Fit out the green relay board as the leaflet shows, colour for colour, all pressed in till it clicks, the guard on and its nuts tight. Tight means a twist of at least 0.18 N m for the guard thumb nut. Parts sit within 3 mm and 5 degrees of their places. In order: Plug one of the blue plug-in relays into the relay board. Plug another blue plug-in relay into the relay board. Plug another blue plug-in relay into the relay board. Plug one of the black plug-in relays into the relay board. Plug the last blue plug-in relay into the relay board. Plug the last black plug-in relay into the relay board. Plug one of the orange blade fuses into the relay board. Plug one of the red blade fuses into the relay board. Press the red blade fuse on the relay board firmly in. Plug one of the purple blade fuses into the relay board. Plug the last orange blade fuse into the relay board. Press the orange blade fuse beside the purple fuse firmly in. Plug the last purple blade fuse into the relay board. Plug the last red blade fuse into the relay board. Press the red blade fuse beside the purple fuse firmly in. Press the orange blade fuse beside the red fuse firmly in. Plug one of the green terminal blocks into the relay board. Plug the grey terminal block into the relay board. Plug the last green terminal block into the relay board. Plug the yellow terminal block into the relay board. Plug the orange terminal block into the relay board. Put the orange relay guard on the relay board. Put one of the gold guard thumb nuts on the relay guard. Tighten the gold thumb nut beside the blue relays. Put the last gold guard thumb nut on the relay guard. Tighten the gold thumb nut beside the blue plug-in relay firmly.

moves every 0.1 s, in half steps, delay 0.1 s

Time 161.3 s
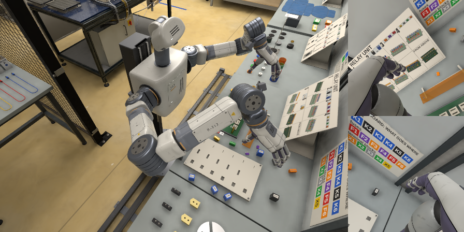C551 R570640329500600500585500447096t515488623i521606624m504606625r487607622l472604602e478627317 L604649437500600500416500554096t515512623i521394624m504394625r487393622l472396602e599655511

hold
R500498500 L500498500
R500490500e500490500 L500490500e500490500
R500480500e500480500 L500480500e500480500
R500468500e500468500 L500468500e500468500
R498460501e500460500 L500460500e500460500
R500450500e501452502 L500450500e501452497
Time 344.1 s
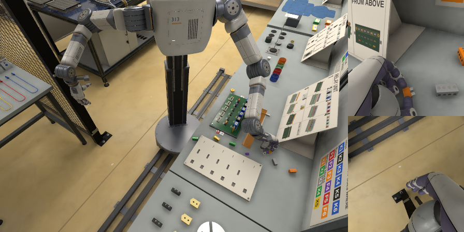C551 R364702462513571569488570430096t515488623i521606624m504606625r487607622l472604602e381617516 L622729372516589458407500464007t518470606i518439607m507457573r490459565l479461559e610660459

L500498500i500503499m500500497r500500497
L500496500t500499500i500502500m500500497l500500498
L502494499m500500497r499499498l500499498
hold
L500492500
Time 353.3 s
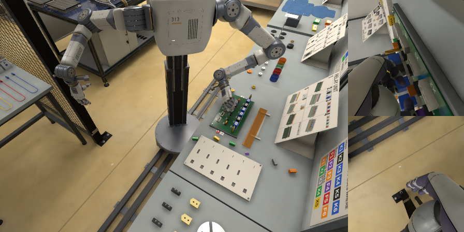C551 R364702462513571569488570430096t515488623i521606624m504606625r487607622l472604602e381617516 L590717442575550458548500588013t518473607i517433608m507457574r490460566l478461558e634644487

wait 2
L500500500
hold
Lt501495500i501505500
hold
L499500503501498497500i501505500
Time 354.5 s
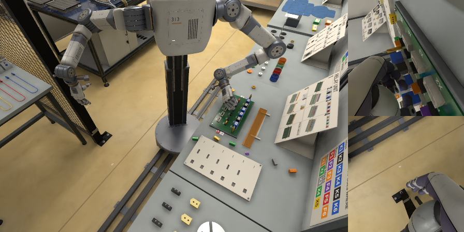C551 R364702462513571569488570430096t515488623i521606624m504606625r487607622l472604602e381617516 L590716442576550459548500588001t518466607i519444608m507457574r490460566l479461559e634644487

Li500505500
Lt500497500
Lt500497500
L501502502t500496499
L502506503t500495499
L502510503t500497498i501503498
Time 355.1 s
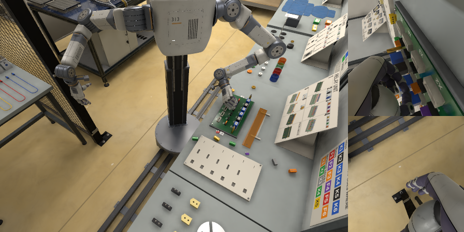C551 R364702462513571569488570430096t515488623i521606624m504606625r487607622l472604602e381617516 L590716442576550459548500588000t518461607i519449608m507457574r490460566l479461559e634644487

L501512502t501491494i502509494m500500498r500499498l500500498e498504492
L498512501t502485490i503515489m500500497r500500497
L498510501t503481486i504518486m500500497l500500497
L501510502m500500497r500500497
L501506502m500500497r500500497l501499498
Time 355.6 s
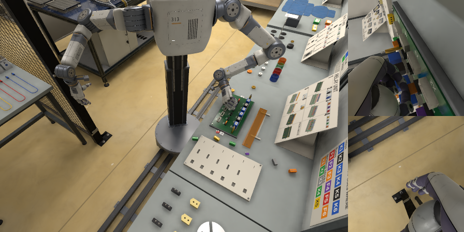C551 R364702462513571569488570430096t515488623i521606624m504606625r487607622l472604602e381617516 L590717442576549459548500588000t517459606i520450607m507457571r490460563l479461557e633645486

L501500502m500500497r500500497l501499498
L501494502m500500497r500500497l500499498
L500488500m500500497l500500498
L500486500500500500500t503481486m500500497r499499497l500500498
Lm500500497l500499498
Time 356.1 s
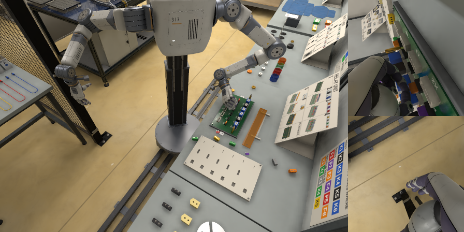C551 R364702461513571569488570430096t515488623i521606624m504606625r487607622l472604602e381617516 L591716443576550459548499588000t517459606i519450607m507456566r491460559l479460554e634644487

Lm500499498
Lr500499499l500499499
Lm500499499r500498499l500499499
hold
L502500503
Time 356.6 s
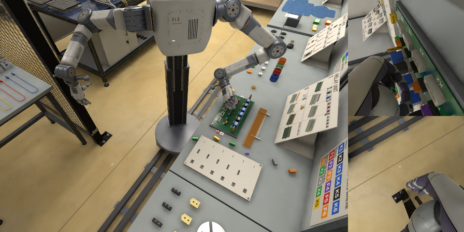C551 R364702461513571569488570430096t515488623i521606624m504606625r487607622l472604602e381617516 L591715443576550459548500588000t517459606i519450607m507455563r490458556l478458551e634644487

L505498509
L512498518
L518500529500502500500
L523500533
L523502533
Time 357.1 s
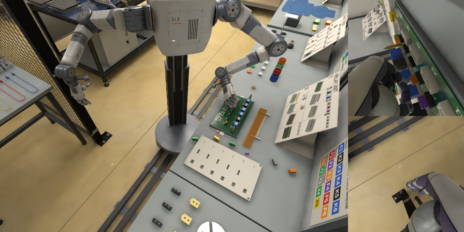C551 R364702461513571569488570430096t515488623i521606624m504606625r487607622l472604602e381617516 L593715447576550458548500588000t517459606i519450607m507455563r490457556l478458551e636642489

L515502523
L509506516
L503510505
L503512501
L499514498
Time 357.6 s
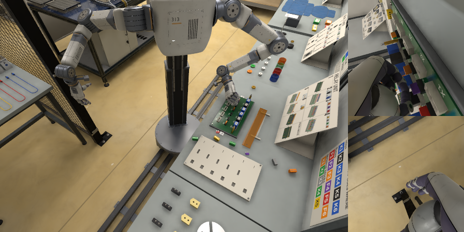C551 R364702462513571569488570430096t515488623i521606624m504606625r487607622l472604602e381617516 L596717451576550458548500587000t517459606i519450607m507455563r490457556l478458551e637640492

L499512498
L498510501
hold
L500502500
L502496499
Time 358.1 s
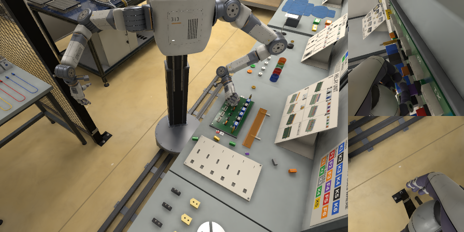C551 R364702462513571569488570430096t515488623i521606624m504606625r487607622l472604602e381617516 L596717451576550458548500588000t517459606i519450607m507455563r490457556l478458551e636641492

L502490499
L500486500
L500488500
hold
hold
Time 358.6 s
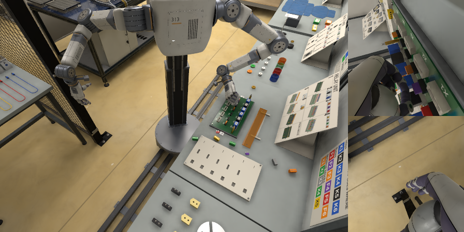C551 R364702462513571569488570430096t515488623i521606624m504606625r487607622l472604602e381617516 L596715451576550458548500587000t517459606i519450607m507455563r490457556l478458551e637640492

hold
L500492500t503483488i504515488m500500501l500500501
L499480498499498503500t502491493i502507494m500500502r500501502l500500502e506488494
L498472488500492504500t501501499i500497499m499501506r500502507l501503505
L499472473504482507500t500504501i499493501m499501510r500502508l501503507
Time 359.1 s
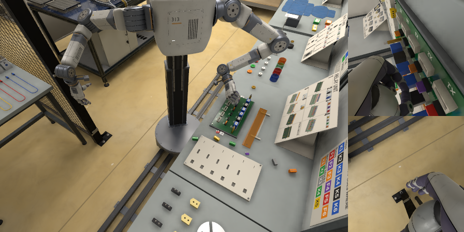C551 R364702462513571569488570430096t515488623i521606624m504606625r487607622l472604602e381617516 L596713450576551459548500588000t517459606i519449607m507455564r490458558l478458552e638638492

L497480449506468515500t500504501r500501506
L497490429508454523500m500500505r500500504l500500503
L495494413507444528500
L496496406506438531500
L496496406502436533500e473528439
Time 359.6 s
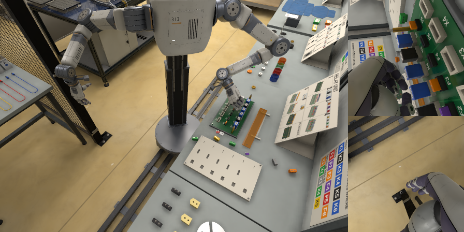C551 R364702462513571569488570430096t515488623i521606624m504606625r487607622l472604602e381617516 L595710436575565488515501599000t518463606i518443608m506457574r490460566l478461559e636641486

L498496407500436532500
L498496407495436532500
L499498409492438532500
L500498410487438530500
L500496410486438528500e462522452
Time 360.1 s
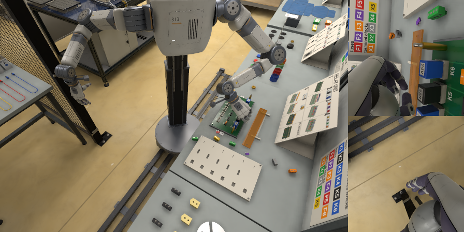C551 R364702461513571569488570430096t515488623i521606624m504606625r487607622l472604602e381617516 L594710415551583521461500592000t518463606i518443608m506457574r490460566l478461559e629648472

L500496410482436526500e459522452
L501496412480436525500e456522454
L501498415476438523500e453524457
L502496417474438519500e451522457
L502498417472436516500e447522454
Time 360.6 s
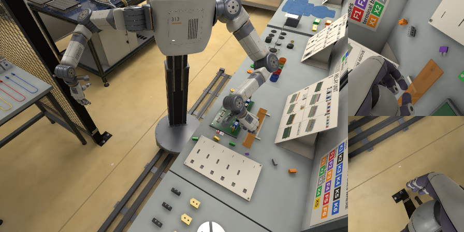C551 R364702461513571569488570430096t515488623i521606624m504606625r487607622l472604602e381617516 L593710393518595525419500559000t518463606i518443608m506457574r490460566l478461559e618653461

L500500418470438512500e444518453
L497504421470440508500e441514453
L496512427471444505500
L496526443477456504500
L496538461483470503500
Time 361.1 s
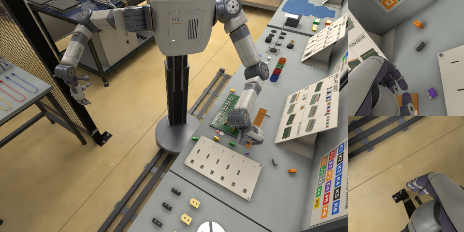C551 R364702461513571569488570430096t515488623i521606624m504606625r487607622l472604602e381617516 L592711373501600506401500511000t518463606i518443608m506457574r490460566l478461559e604658449

L498536480491484500500
L501526493
L502512499
L501506502499500498500
hold
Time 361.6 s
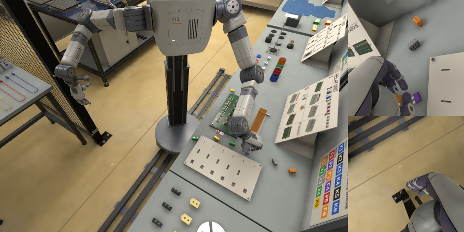C551 R364702462513571569488570430096t515488623i521606624m504606625r487607622l472604602e381617516 L592718369500600500400500501000t518463606i518443608m506457574r490460566l478461559e597659446

hold
hold
Lt500501501i499498502
Lt500509509i497489511
Lt500524517i496471517
Lt498539516i496460512
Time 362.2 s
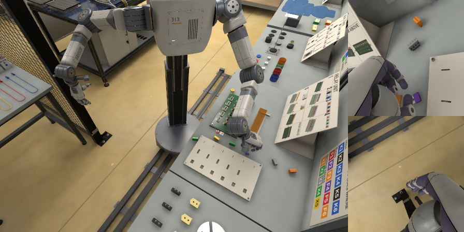C551 R364702462513571569488570430096t515488623i521606624m504606625r487607622l472604602e381617516 L592718369500600500400500501008t518469612i516435617m506456574r490460566l478461559e597659446

Lt500535508i499467503
Lt498524499i501483498
Li502494498
hold
hold
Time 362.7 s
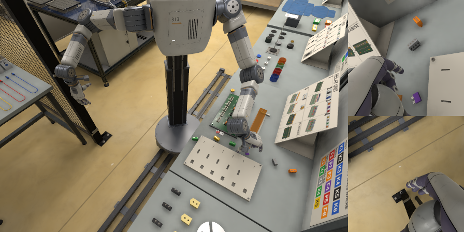C551 R364702462513571569488570430096t515488623i521606624m504606625r487607622l472604602e381617516 L592718369500600500400500501070t516511623i515396624m506456574r490460566l478461559e597659446

Li500499500
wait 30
Lt500498501i500502501
Lt500483501i500518502
Lt500484501
Lt500488500i500513500
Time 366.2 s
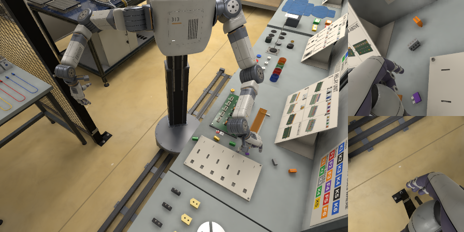C551 R364702462513571569488570430096t515488623i521606624m504606625r487607622l472604602e381617516 L592718369500600500400500501063t515507624i515400625m506456574r490460566l478461559e597659446

Lt500489500i500510500
Lt500486500i500512500
Lt500487500i500512500
Lt500490500i500512500
Lt500491500i500506500
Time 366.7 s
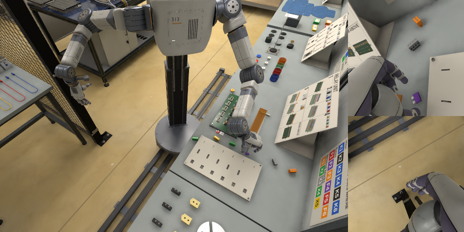C551 R364702462513571569488570430096t515488623i521606624m504606625r487607622l472604602e381617516 L592718369500600500400500501029t515484625i515423626m506456574r490460566l478461559e597659446

Lt500493500i500506500
Lt500497499i500508499r500500499
Lt501486496i502519495m500500497r500500497l501500498
Lt500495499i500505499m499500500r500500499l501500500
L499500498t500502501i499493501m500500501r500500501l500500501
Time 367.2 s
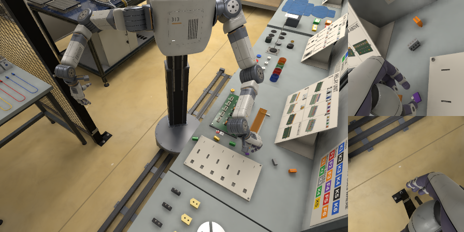C551 R364702462513571569488570430096t515488623i521606624m504606625r487607622l472604602e381617516 L592718369500600500400500501009t515472623i516439624m506456573r490460565l479461559e597659446

L499504498499502503500
L499510498i499494501
L500518500
L500524500
L500526500
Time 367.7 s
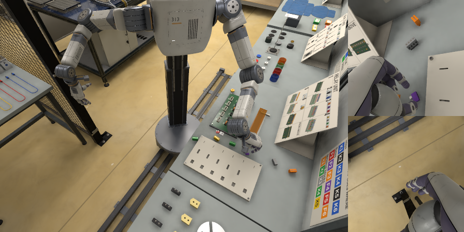C551 R364702462513571569488570430096t515488623i521606624m504606625r487607622l472604602e381617516 L592720369499600500400499502014t515474624i515433625m506456574r490460566l478461560e597660446

L500522500
L500512500
L500506500
L500502500
hold
hold
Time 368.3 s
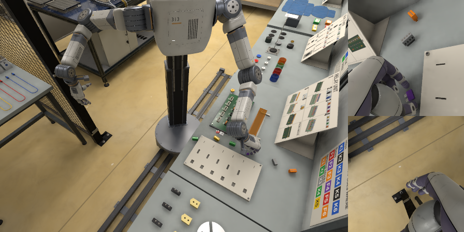C551 R364702462513571569488570430096t515488623i521606624m504606625r487607622l472604602e381617516 L591724369499600500400499502015t515474624i515433625m506456574r490460566l478461560e595661446

Lt500495500i500504500
hold
Lt499495500i500505500
L500502500500500500500t500496500i501505500
Lt500499500i500503500
Lt501496499i501505499m500500499r500500499l501500499
